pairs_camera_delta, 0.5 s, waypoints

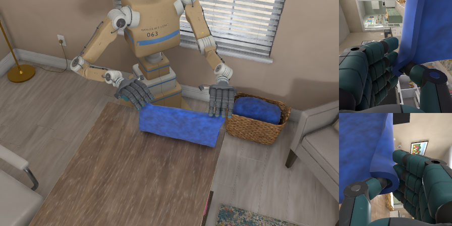R -126 -53 1602, 66 53 -53, -12 -62 -77, 0, tips 0 -16 180, 43 5 184, 14 5 184, -14 5 184, -43 5 183. L 236 2 1510, -15 80 -58, 2 59 81, 0, tips 0 16 180, 43 -5 183, 14 -5 183, -14 -5 183, -43 -5 183. Camera 2145, 0 -68 -73

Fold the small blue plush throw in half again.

R: position x=-4 y=+43 z=+24 rotation rx=+3.4 ry=-0.6 rz=+1.8 grip=+1 thumb thumb_x=+0 thumb_y=+25 thumb_z=-12 index index_x=+0 index_y=-11 index_z=-5 middle middle_x=+0 middle_y=-11 middle_z=-5 ring ring_x=+0 ring_y=-11 ring_z=-5 little little_x=+0 little_y=-11 little_z=-5 | L: position x=-2 y=+42 z=+29 rotation rx=-0.4 ry=-1.4 rz=-1.6 grip=+1 thumb thumb_x=+0 thumb_y=-26 thumb_z=-13 index index_x=+0 index_y=+10 index_z=-5 middle middle_x=+0 middle_y=+10 middle_z=-5 ring ring_x=+0 ring_y=+10 ring_z=-5 little little_x=+0 little_y=+10 little_z=-5
